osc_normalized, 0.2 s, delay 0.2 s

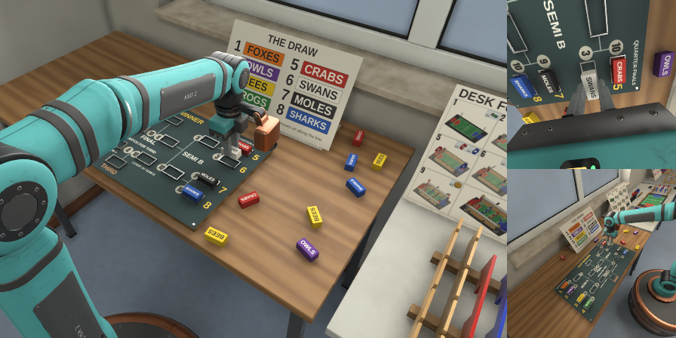R 588 182 871, 0 -1 -100, 97 24 0, 23. Camera 108 -400 1556, 49 51 -71, 72 -69 0

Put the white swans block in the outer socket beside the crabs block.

[0.000, 0.003, -0.016, 0.000, 0.000, 0.000, 1.00]
